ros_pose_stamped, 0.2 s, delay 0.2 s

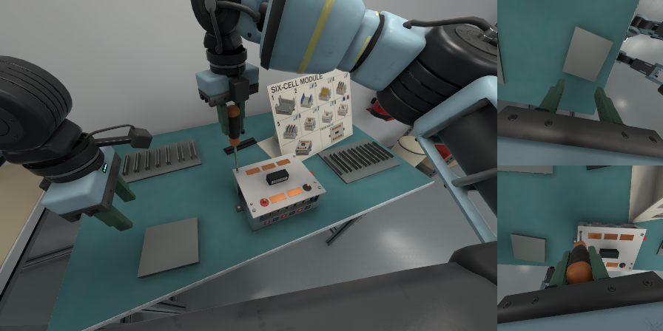R 521 -25 256, 0 0 -100, 47 -88 0, 29. L 372 195 192, -1 0 -100, -98 -21 1, 52. Base. Head -9 47. Camera 185 -12 478, 67 -10 -73, -15 -99 0
right_pose: {position: {x: 0.5210, y: -0.0251, z: 0.2559}, orientation: {x: -0.970, y: -0.242, z: -0.001, w: 0.001}}
right_gripper: {position: 0.0289}
left_pose: {position: {x: 0.3715, y: 0.1947, z: 0.1925}, orientation: {x: 0.777, y: -0.630, z: -0.004, w: 0.002}}
left_gripper: {position: 0.0523}
base: {forward: 0.0000, left: 0.0000, turn_left: 0.000}
head: {pan: -0.151, tilt: 0.821}

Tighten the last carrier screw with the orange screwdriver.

right_pose: {position: {x: 0.5211, y: -0.0251, z: 0.2536}, orientation: {x: -0.965, y: -0.261, z: -0.002, w: 0.001}}
right_gripper: {position: 0.0000}
left_pose: {position: {x: 0.3714, y: 0.1946, z: 0.1923}, orientation: {x: 0.777, y: -0.629, z: -0.004, w: 0.002}}
base: {forward: 0.0000, left: 0.0001, turn_left: 0.000}
